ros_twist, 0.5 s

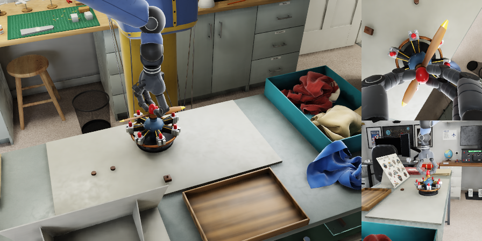R 694 -222 157, -7 -3 -100, -93 -37 8, 19, tips 0 -23 158, 15 18 160, -15 19 160. Base. Camera 1808 -508 1014, -74 26 -62, 35 94 -1

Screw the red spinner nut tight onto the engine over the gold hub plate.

twist: {linear: {x: 0.000, y: 0.003, z: 0.000}, angular: {x: 0.00, y: 0.00, z: -1.87}}
gripper: {position: 0.004}
thumb: {thumb_x: 0.000, thumb_y: 0.000, thumb_z: 0.000}
index: {index_x: 0.000, index_y: 0.000, index_z: 0.000}
middle: {middle_x: 0.000, middle_y: 0.000, middle_z: 0.000}
cmd_vel: {linear: {x: 0.000, y: 0.000}, angular: {z: 0.000}}
